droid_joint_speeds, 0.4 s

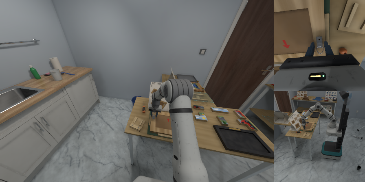R joints -11 42 94 0 44 13, 628 111 855, 0 0 -100, 4 100 0, 34. Torso joints 480. Base. Camera 11 166 1531, 82 15 -55, 18 -98 0

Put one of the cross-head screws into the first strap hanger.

[-0.13, -0.18, 0.19, 0.00, -0.01, 0.12, 0.76, 0.000, 0.000, 0.000, 0.000]
